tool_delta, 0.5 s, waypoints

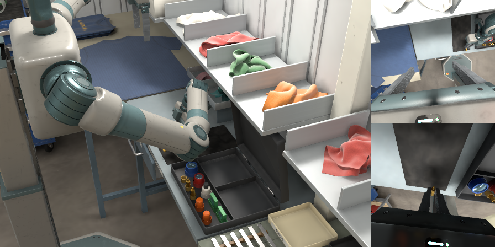R -84 1141 1459, -42 90 -16, 35 0 -94, 15. L -193 775 1737, 0 100 0, 35 0 -94, 128. Base. Camera 1191, -1 58 82, 100 2 0

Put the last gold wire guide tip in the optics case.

R489543482500571500495 L500500500 B500500500
